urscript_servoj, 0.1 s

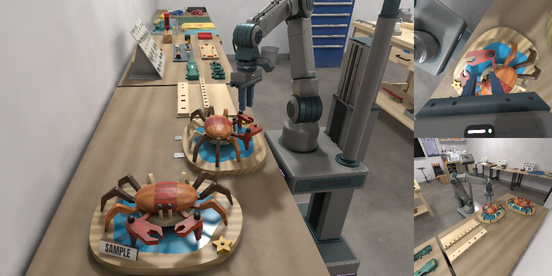R joints 88 23 128 119 -16 76 -84, 335 127 169, -3 4 -100, 77 63 0, 29. Torso joints 393. Base. Camera 594 1050 593, -12 -86 -50, -99 14 0
servoj([1.5391, 0.4071, 2.2299, 2.0844, -0.2709, 1.3202, -1.4581])
rq_move(189)
set_torso([0.393])
set_base([0.000, 0.000, 0.0000])

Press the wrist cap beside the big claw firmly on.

servoj([1.4657, 0.3150, 2.1882, 2.1002, -0.2497, 1.2405, -1.5243])
rq_move(196)
set_base([0.000, 0.000, -0.0003])
